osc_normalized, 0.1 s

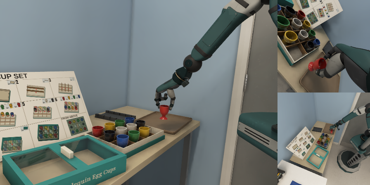R 439 369 134, 18 -11 -98, 50 86 0, 22, tips 15 20 124, 15 70 125, 7 44 63. Base. Camera -521 615 354, 98 -13 -16, -12 -99 6

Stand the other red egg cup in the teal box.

[-0.103, 0.099, 0.004, -0.002, 0.001, 0.072, 0.85, 0.000, 0.000, 0.000, 0.000, 0.000, 0.000, 0.000, 0.000, 0.000, 0.000, 0.000, 0.000]
